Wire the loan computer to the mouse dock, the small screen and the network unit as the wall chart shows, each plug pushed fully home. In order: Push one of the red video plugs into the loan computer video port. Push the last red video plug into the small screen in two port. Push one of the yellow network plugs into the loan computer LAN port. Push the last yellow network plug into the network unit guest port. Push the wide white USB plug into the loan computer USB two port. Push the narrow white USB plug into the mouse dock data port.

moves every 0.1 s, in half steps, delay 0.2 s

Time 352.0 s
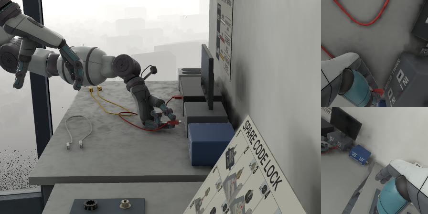C518 R430570524500600500600500503119t521486652i530630654m506630655e305515462 L506627611570514430519402499000t521456653i524429655m509444578e364585681

L510500497e517484513
L508500501t501486495i502514495e513488513
Lt501487496i502513496e506494506
hold
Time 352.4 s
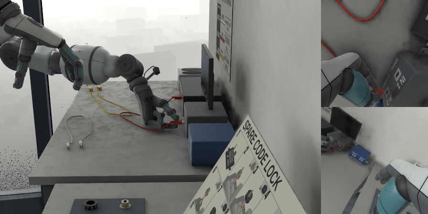C518 R430570523500600500600500503119t521486652i530630654m506630655e305515462 L508627610571514431521402502000t521455653i524429655m509444578e367582681

hold
hold
L502502502
L504502504
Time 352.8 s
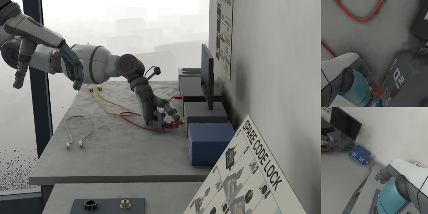C518 R430570524500600500600500503119t521486652i530630654m506630655e305515462 L509627610571514431521402502000t521455653i524429655m509444578e368581682

L504500504
L504500502
L506500500
L508500499
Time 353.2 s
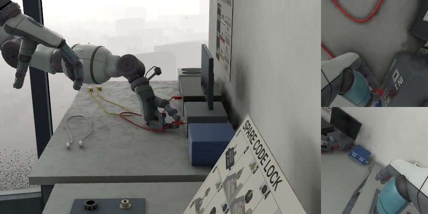C518 R430570524500600500600500503119t521486652i530630654m506630655e305515462 L509628611571514431521402502000t521455653i524429655m509444578e368581682

Lt502484495i503517494
L506500500t503481494i504519493
Lt503479492i504522491
Lt503476491i504525489
